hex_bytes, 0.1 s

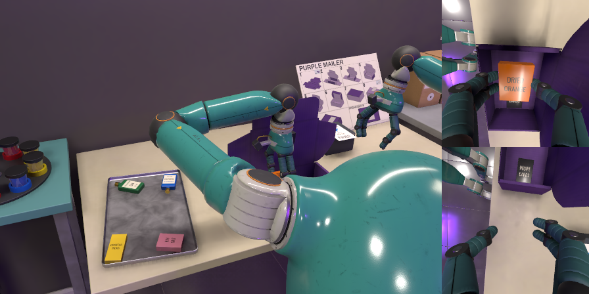R 441 519 1000, -23 97 -9, -51 -5 86, 60, tips 0 -39 145, 12 37 146, -12 38 147. L 154 590 906, -1 100 0, -36 -1 93, 49, tips 0 33 145, 12 -33 146, -12 -33 147. Base. Camera 713, 0 48 88, 100 1 0

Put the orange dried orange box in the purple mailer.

8008008008008008008608008008008008008008008008007C7808908800800800BAE800800800800800800800800800800800800
